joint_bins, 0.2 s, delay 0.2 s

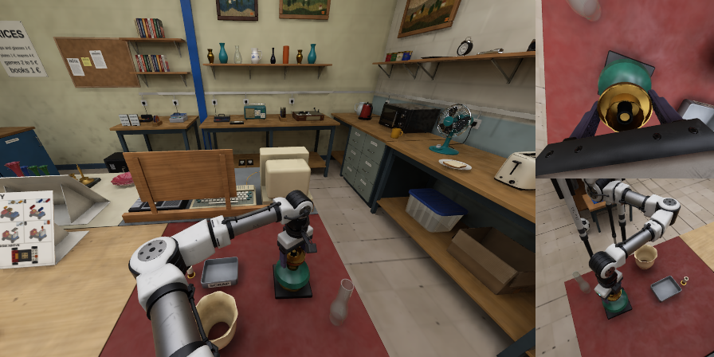R joints -37 87 87 110 -88 -94 79, 690 -147 954, 0 0 -100, -48 88 0, 78. Torso joints 690. Base. Camera 261 -10 1508, 87 -10 -49, -11 -99 0

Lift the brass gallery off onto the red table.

128 126 127 128 129 127 98 159 128 128 128 128
